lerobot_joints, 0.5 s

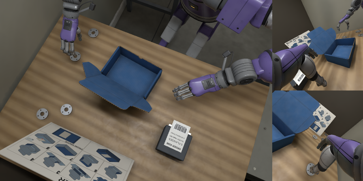R joints 52 67 -12 115 68 -64 8, 518 -306 922, 12 5 -99, 92 36 12, 70, tips 15 5 124, 21 89 125, 4 89 125, -13 90 122. L joints 47 105 -27 142 81 -21 26, 397 201 965, 12 -29 -95, -84 49 -25, 89, tips 15 5 124, 21 -99 125, 4 -99 125, -13 -99 122. Torso joints 370. Base. Camera 724 207 1792, -23 -19 -96, -61 79 -1
{"right_j1.pos": 51.5, "right_j2.pos": 66.5, "right_j3.pos": -11.9, "right_j4.pos": 114.8, "right_j5.pos": 68.0, "right_j6.pos": -64.3, "right_j7.pos": 7.9, "right_grip.pos": 73, "right_thumb_x.pos": 14.9, "right_thumb_y.pos": 4.6, "right_thumb_z.pos": 124.4, "right_index_x.pos": 20.8, "right_index_y.pos": 89.4, "right_index_z.pos": 125.5, "right_middle_x.pos": 4.0, "right_middle_y.pos": 89.5, "right_middle_z.pos": 125.4, "right_ring_x.pos": -12.7, "right_ring_y.pos": 89.7, "right_ring_z.pos": 121.7, "left_j1.pos": 47.2, "left_j2.pos": 105.2, "left_j3.pos": -26.5, "left_j4.pos": 141.7, "left_j5.pos": 81.2, "left_j6.pos": -20.6, "left_j7.pos": 25.9, "left_grip.pos": 93, "left_thumb_x.pos": 14.7, "left_thumb_y.pos": 5.2, "left_thumb_z.pos": 124.1, "left_index_x.pos": 21.0, "left_index_y.pos": -99.0, "left_index_z.pos": 125.4, "left_middle_x.pos": 3.7, "left_middle_y.pos": -99.1, "left_middle_z.pos": 125.3, "left_ring_x.pos": -12.9, "left_ring_y.pos": -99.4, "left_ring_z.pos": 121.6, "t1.pos": 369.8, "forward.pos": 0.0, "left.pos": 0.0, "turn_left.pos": 0.0}

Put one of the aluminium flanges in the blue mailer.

{"right_j1.pos": 47.7, "right_j2.pos": 67.0, "right_j3.pos": -10.3, "right_j4.pos": 114.8, "right_j5.pos": 59.2, "right_j6.pos": -63.0, "right_j7.pos": 18.6, "right_grip.pos": 74, "right_thumb_x.pos": 14.9, "right_thumb_y.pos": 3.2, "right_thumb_z.pos": 124.4, "right_index_x.pos": 20.8, "right_index_y.pos": 90.0, "right_index_z.pos": 125.5, "right_middle_x.pos": 4.0, "right_middle_y.pos": 90.1, "right_middle_z.pos": 125.4, "right_ring_x.pos": -12.7, "right_ring_y.pos": 91.1, "right_ring_z.pos": 121.7, "left_j1.pos": 47.2, "left_j2.pos": 105.2, "left_j3.pos": -26.5, "left_j4.pos": 141.7, "left_j5.pos": 81.2, "left_j6.pos": -20.6, "left_j7.pos": 25.9, "left_grip.pos": 93, "left_thumb_x.pos": 14.7, "left_thumb_y.pos": 5.5, "left_thumb_z.pos": 124.1, "left_index_x.pos": 20.9, "left_index_y.pos": -98.3, "left_index_z.pos": 124.9, "left_middle_x.pos": 3.7, "left_middle_y.pos": -98.7, "left_middle_z.pos": 125.1, "left_ring_x.pos": -12.9, "left_ring_y.pos": -99.6, "left_ring_z.pos": 121.6, "t1.pos": 369.8, "forward.pos": 0.0, "left.pos": 0.0, "turn_left.pos": 0.0}
